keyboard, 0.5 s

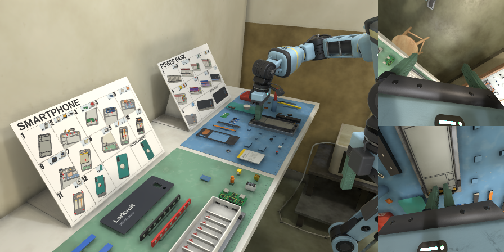R 298 565 1169, 0 100 0, -51 0 -86, 13. L 317 377 416, 0 100 0, 8 0 -100, 110. Base. Camera 1418, 0 46 89, 100 0 0

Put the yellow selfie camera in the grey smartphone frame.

R> r10 w1 x4
